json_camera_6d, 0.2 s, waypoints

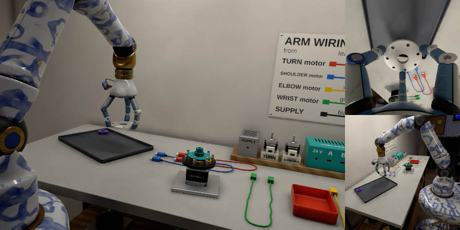R -168 25 963, -6 97 22, 91 -4 41, 82, tips 0 -48 147, 43 25 146, -43 25 146. Base. Camera 346, 6 -98 -21
{"arm": {"position": [-0.168, 0.025, 0.963], "rotation": [-0.405, -0.226, 0.886, 0.912, -0.036, 0.407], "gripper": 0.082, "thumb": [0.000, -0.048, 0.147], "index": [0.043, 0.025, 0.146], "middle": [-0.043, 0.025, 0.146]}, "base": [0.000, 0.000, 0.000]}

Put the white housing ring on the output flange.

{"arm": {"position": [-0.075, 0.027, 0.878], "rotation": [-0.493, -0.211, 0.844, 0.868, -0.057, 0.493], "gripper": 0.068, "thumb": [0.000, -0.041, 0.146], "index": [0.034, 0.019, 0.145], "middle": [-0.033, 0.019, 0.145]}, "base": [0.000, 0.000, 0.000]}
